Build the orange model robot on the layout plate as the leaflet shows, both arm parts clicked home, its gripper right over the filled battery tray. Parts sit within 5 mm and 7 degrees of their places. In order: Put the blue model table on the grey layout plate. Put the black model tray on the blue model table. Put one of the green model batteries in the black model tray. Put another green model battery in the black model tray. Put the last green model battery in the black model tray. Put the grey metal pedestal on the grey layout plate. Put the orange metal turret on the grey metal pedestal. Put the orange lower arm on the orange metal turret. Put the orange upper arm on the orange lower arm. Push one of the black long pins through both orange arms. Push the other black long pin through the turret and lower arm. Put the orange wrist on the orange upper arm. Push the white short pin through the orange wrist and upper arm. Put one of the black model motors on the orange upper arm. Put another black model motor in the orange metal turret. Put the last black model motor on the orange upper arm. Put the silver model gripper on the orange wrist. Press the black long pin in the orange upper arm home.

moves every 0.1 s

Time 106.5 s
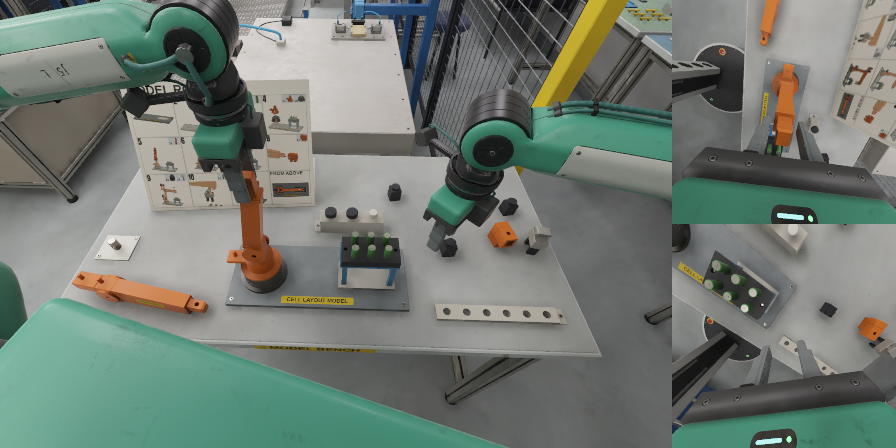C552 R542609327497600501571502570044e628551287 L463585335500600500504500600038e372544326 E517552

R495497506504492511500 L500475498500500500526
R494497509505490513500 L493483498
R493497513505489514500 L484492498500501501500
R490499517505489514500 L469501497499502501500
R487500522506489514500 L458506496499502501500
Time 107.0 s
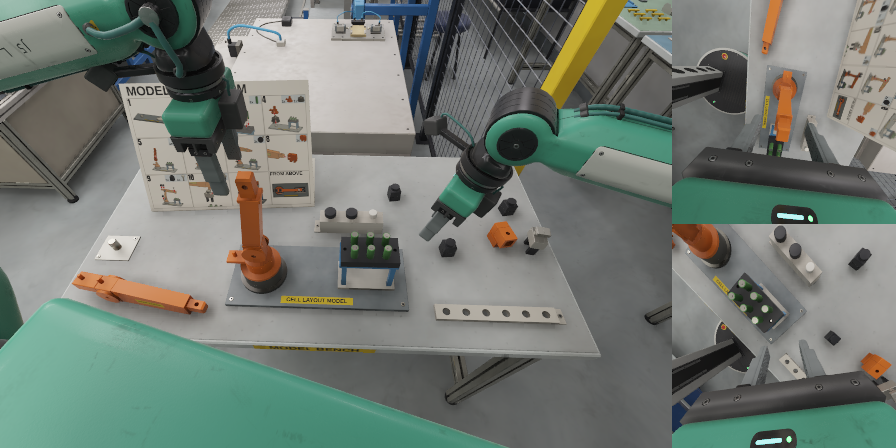C552 R538608334473596506556510582044e632558283 L456579334499600499505501600064e366544321 E517552

R484502528507490514500 L451510495499502501500
R483504533506490514500e493519506 L449512494499502501500
R482509537506490514500 L450515494500502501500
R482514539507490514500 L451517494500502500500
R481521536507490514500 L453519493501503500500
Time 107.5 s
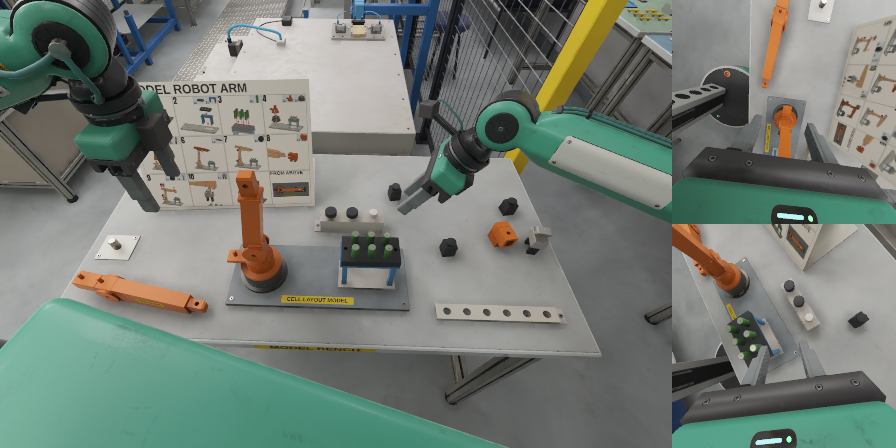C552 R529612352448585509536512593044e628569286 L429586332499600498509502600064e348552295 E517552

R481526531506490513500 L454523490501503499500
R482530525506490513500 L457528488501503499500
R483531520507490514500e487524503 L459532488502503499500e487509441
R483530515508490514500e479536502 L461534489502502499500e492508445
R484526511507491512500 L462534490501502499500e496504451
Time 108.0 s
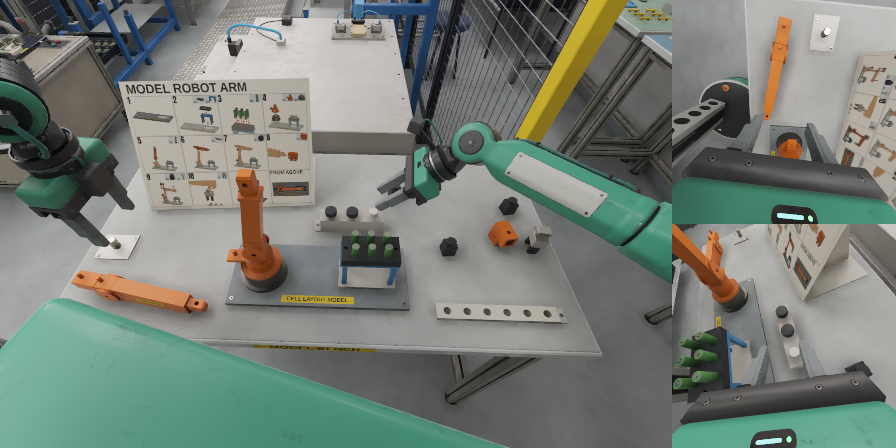C552 R519627366428569506515507599044e618587290 L406602327501600501514499599064e339556262 E517552

R486521505506492511500 L460534492501502500500e499501456
R489513503505494509500 L459535492500502500500
R491507500504496506500 L462535493500502501500
R493504499502498503500 L467535495500502501500
R495503499e496503501 L477533496500502501500e501498492
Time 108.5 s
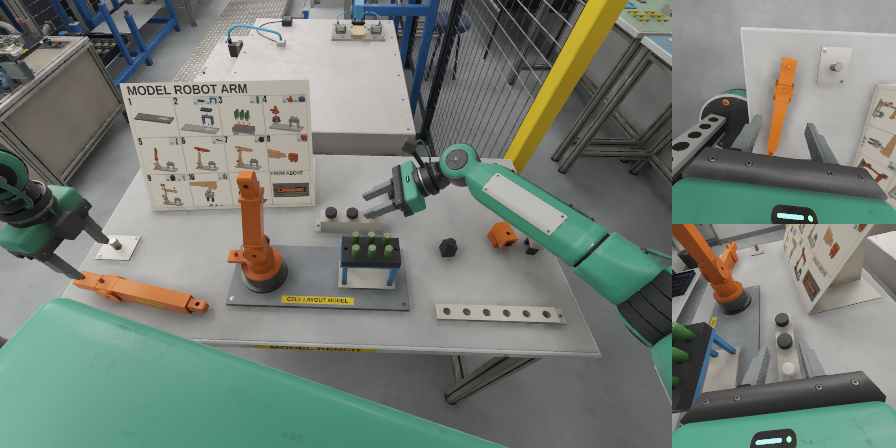C552 R513634368418558503504500600044e611599289 L386622324501600500518499598064e339556244 E517552

R497502499e496503501 L486530497500501501500
R499501499e497503500 L493524498
Re498502500 L498516499500500501500
L501509499
R500499498501500501500 L501504499
